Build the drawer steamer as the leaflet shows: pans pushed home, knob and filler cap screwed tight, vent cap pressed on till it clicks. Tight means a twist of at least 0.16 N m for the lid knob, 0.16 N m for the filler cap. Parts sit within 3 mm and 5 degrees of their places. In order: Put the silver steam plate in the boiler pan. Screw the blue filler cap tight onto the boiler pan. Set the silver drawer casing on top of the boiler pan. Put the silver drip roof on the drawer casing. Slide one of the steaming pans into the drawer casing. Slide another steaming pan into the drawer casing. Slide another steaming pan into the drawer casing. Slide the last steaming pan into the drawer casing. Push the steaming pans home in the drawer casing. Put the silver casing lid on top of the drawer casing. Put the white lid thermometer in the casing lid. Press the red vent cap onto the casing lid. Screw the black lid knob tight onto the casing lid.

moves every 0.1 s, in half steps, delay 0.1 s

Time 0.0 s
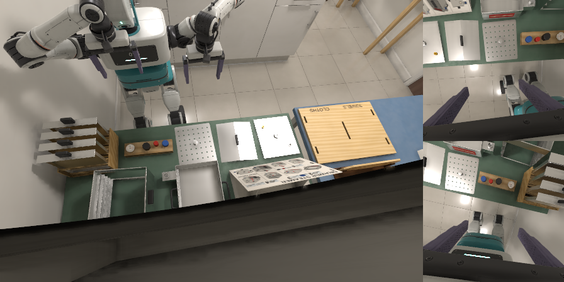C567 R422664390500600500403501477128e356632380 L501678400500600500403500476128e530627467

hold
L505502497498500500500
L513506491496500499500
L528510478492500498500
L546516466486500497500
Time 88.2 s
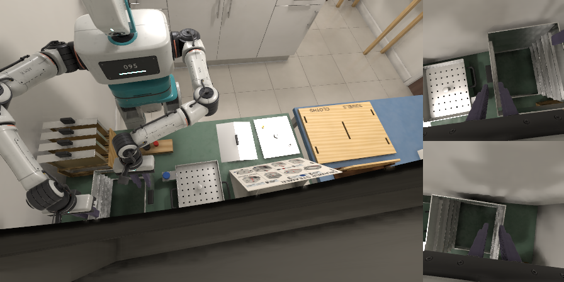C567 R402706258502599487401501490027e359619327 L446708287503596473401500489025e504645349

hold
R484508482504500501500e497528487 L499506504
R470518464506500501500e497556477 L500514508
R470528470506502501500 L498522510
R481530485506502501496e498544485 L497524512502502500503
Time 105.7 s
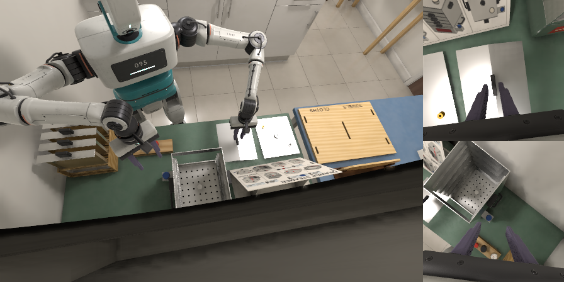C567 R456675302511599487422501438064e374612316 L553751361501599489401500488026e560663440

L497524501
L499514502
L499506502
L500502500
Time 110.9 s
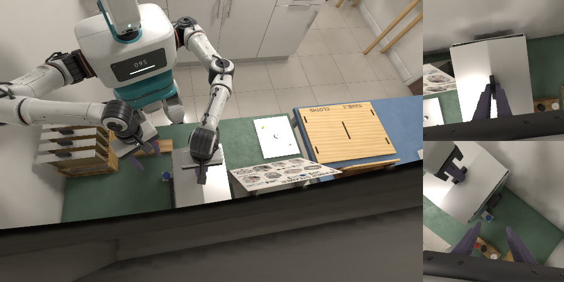C567 R456675302511599487422501438064e374611316 L501689293501600492401500485011e514637371

L499516493
L503508499
hold
L500498500
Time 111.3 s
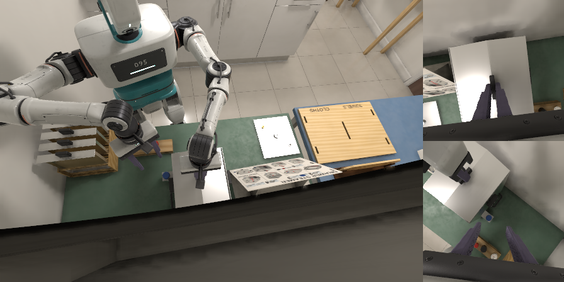C567 R456675302511599487422501438064e374611316 L501691293501600491401500484011e514638370

hold
hold
L502500501
L503502502
L504504505
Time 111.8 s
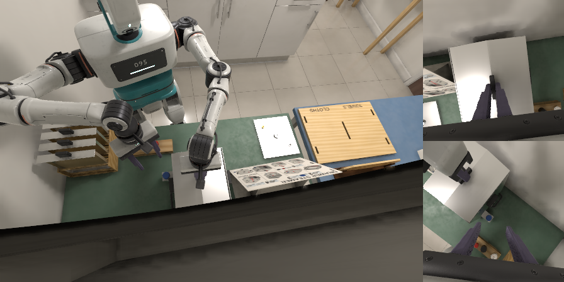C567 R456675302511599487422501438064e374611316 L501691293501600491401500484011e515638370

L503504504500502500500
hold
hold
hold
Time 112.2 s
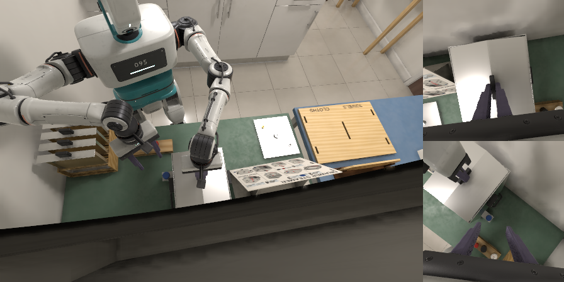C567 R456675302511599487422501438064e374611316 L502692293501600491401500485011e515639371

L498500499
L499500497
L499502497
L501502498
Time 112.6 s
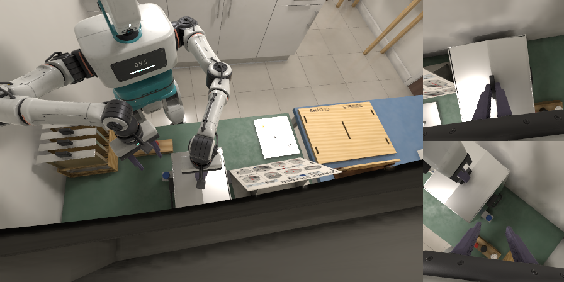C567 R456675302511599487422501438064e374611316 L502692292501600491401500485011e515639370

L500504500
L499506502500498500500
L499508502
L502506501e503496502
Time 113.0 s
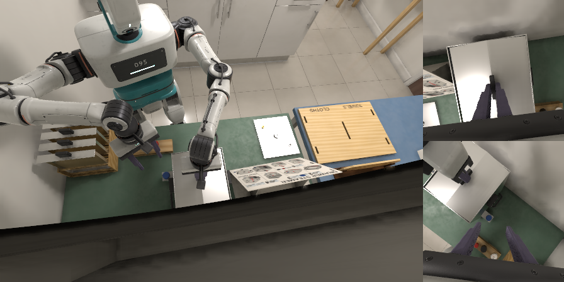C567 R456675302511599487422501438064e374611316 L502694293501600491401500484011e516640371

L500506500
L500506500
L499508502
L502506501
